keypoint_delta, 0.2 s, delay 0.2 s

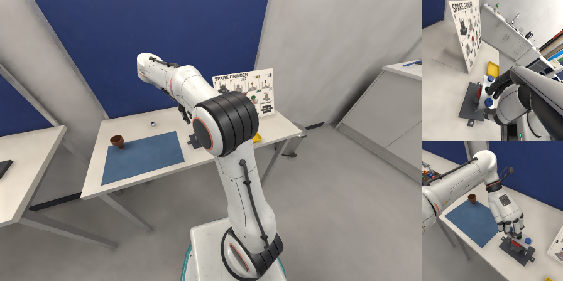R -85 439 571, 1 100 0, 100 -1 7, 36, tips 21 38 177, 33 95 178, 9 95 178, -14 57 94, -30 55 84. Camera 592, 0 72 70, 100 0 0

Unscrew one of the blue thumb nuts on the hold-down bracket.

R501506499504501501495501501t500500500i500500500m500500500r500500500l500500500
